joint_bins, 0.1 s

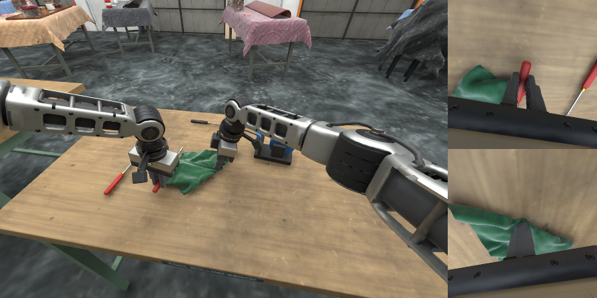R joints 73 0 -84 44 89 -73 -52, 538 42 866, -6 28 -96, -100 -6 4, 0. L joints 98 38 -121 99 87 -68 48, 448 203 885, 3 12 -99, 23 97 12, 13. Torso joints 444. Base. Camera 122 4 1323, 73 3 -68, 5 -100 0

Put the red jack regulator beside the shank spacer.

128 128 128 128 128 128 128 1 128 128 128 128 128 128 128 19 128 128 128 128
